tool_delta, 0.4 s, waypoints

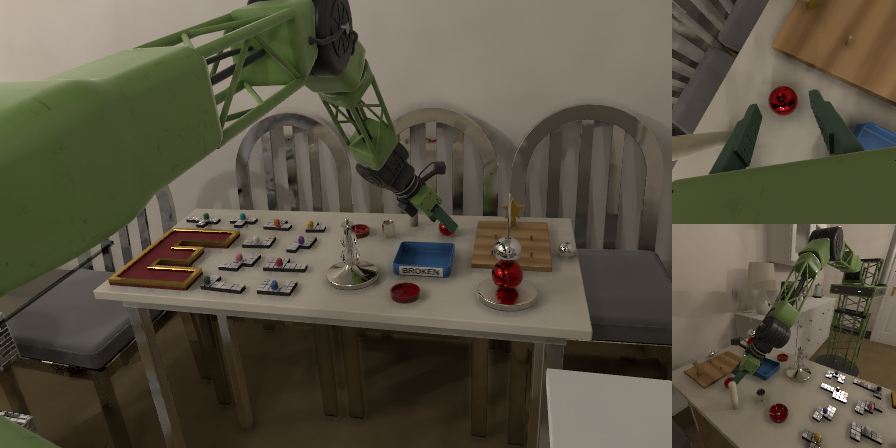R 201 564 1214, 58 77 28, 43 0 -90, 63. Base. Camera 601, -4 41 91, 100 10 0

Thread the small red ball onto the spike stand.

R499500517501500499500 B500500500
